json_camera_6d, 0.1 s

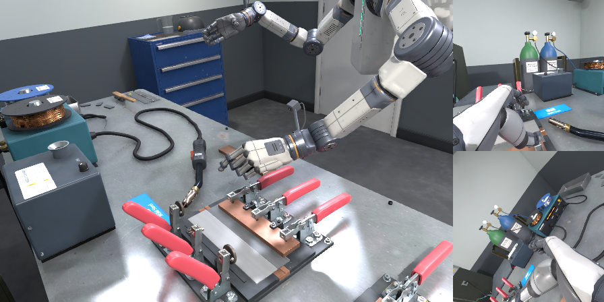R -20 -416 1133, -16 56 -81, -94 16 30, 96, tips 15 -12 123, 21 106 124, 4 106 125, -13 107 122, -28 104 102. L 19 42 804, -61 52 60, 74 11 67, 39, tips 15 -9 124, 15 -84 125, 6 -43 74, -10 -40 66, -21 -39 60. Camera 547, -8 -89 -46
{"right": {"position": [-0.020, -0.416, 1.133], "rotation": [-0.301, -0.812, -0.500, -0.940, 0.164, 0.299], "gripper": 0.096, "thumb": [0.015, -0.012, 0.123], "index": [0.021, 0.106, 0.124], "middle": [0.004, 0.106, 0.125], "ring": [-0.013, 0.107, 0.122], "little": [-0.028, 0.104, 0.102]}, "left": {"position": [0.019, 0.042, 0.804], "rotation": [-0.280, -0.848, 0.449, 0.738, 0.109, 0.666], "gripper": 0.039, "thumb": [0.015, -0.009, 0.124], "index": [0.015, -0.084, 0.125], "middle": [0.006, -0.043, 0.074], "ring": [-0.010, -0.040, 0.066], "little": [-0.021, -0.039, 0.060]}}

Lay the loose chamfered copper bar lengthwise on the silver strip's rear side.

{"right": {"position": [-0.020, -0.416, 1.133], "rotation": [-0.301, -0.812, -0.500, -0.940, 0.164, 0.300], "gripper": 0.096, "thumb": [0.015, -0.012, 0.123], "index": [0.021, 0.106, 0.124], "middle": [0.004, 0.106, 0.125], "ring": [-0.013, 0.107, 0.122], "little": [-0.028, 0.104, 0.102]}, "left": {"position": [0.026, 0.022, 0.849], "rotation": [-0.241, -0.857, 0.456, 0.718, 0.159, 0.677], "gripper": 0.040, "thumb": [0.015, -0.009, 0.124], "index": [0.015, -0.084, 0.125], "middle": [0.006, -0.043, 0.073], "ring": [-0.010, -0.041, 0.065], "little": [-0.021, -0.039, 0.060]}}
